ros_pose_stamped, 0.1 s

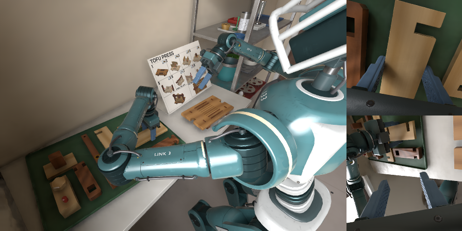R 408 20 1060, -6 71 -71, 6 -70 -71, 50. L 459 248 854, 0 0 -100, 100 3 0, 59. Base. Camera -54 525 1448, 59 -48 -64, -61 -79 3
right_pose: {position: {x: 0.4083, y: 0.0201, z: 1.0597}, orientation: {x: -0.923, y: -0.037, z: 0.015, w: 0.383}}
right_gripper: {position: 0.0504}
left_pose: {position: {x: 0.4592, y: 0.2477, z: 0.8537}, orientation: {x: 0.695, y: 0.719, z: 0.000, w: 0.000}}
left_gripper: {position: 0.0589}
base: {forward: 0.0000, left: 0.0000, turn_left: 0.000}

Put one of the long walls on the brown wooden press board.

right_pose: {position: {x: 0.4085, y: 0.0200, z: 1.0596}, orientation: {x: -0.923, y: -0.037, z: 0.015, w: 0.383}}
left_pose: {position: {x: 0.4592, y: 0.2477, z: 0.8657}, orientation: {x: 0.696, y: 0.718, z: -0.001, w: 0.000}}
left_gripper: {position: 0.0489}
base: {forward: -0.0002, left: 0.0001, turn_left: 0.000}
